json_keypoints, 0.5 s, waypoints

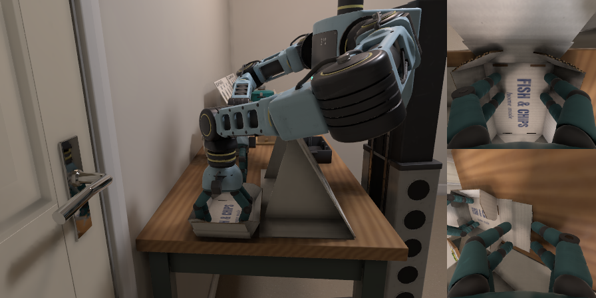R 347 -8 33, 10 58 -81, -13 -80 -59, 30, tips 19 -23 131, 19 23 131, -19 23 131, -19 -23 130. L 388 217 16, 0 0 -100, 99 -17 0, 67, tips 19 43 131, 19 -40 131, -19 -37 130, -19 40 131. Base. Camera 390 858 359, -1 -96 -27, -100 2 -4
{"right": {"points": [335.2, -77.4, 130.0, 350.2, 12.1, 47.6, 343.6, -28.1, 18.1], "thumb": [18.7, -23.2, 131.0], "index": [18.6, 23.3, 131.1], "middle": [-18.6, 23.3, 130.7], "ring": [-18.6, -22.6, 130.5]}, "left": {"points": [387.5, 216.8, 135.6, 430.4, 209.8, 15.7, 345.1, 224.6, 15.6], "thumb": [18.6, 43.1, 131.0], "index": [18.6, -39.6, 130.7], "middle": [-18.6, -36.9, 130.4], "ring": [-18.6, 40.4, 130.6]}, "base": [0.0, 0.0, 0.000]}

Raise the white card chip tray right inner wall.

{"right": {"points": [335.9, -75.6, 129.4, 350.8, 13.9, 46.9, 344.2, -26.5, 17.3], "thumb": [18.7, -23.8, 131.0], "index": [18.6, 22.7, 131.0], "ring": [-18.6, -22.7, 130.4]}, "left": {"points": [386.4, 217.7, 127.1, 434.6, 209.9, 7.1, 338.4, 226.6, 7.1], "thumb": [18.6, 45.1, 131.0], "index": [18.6, -48.4, 131.0], "middle": [-18.6, -49.6, 130.8], "ring": [-18.6, 48.1, 130.9]}}
